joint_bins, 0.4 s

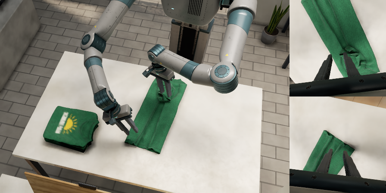R joints 56 22 -57 73 76 -80 15, 689 -59 94, -3 46 -89, 40 -81 -43, 36. L joints 81 8 -108 116 74 -92 92, 428 21 113, 8 26 -96, -33 -90 -27, 38. Torso joints 810. Base. Camera 1282 241 1405, -51 -20 -84, -37 93 0

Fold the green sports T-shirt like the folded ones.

140 122 115 117 123 115 88 80 138 164 122 133 115 159 51 82 127 128 128 128
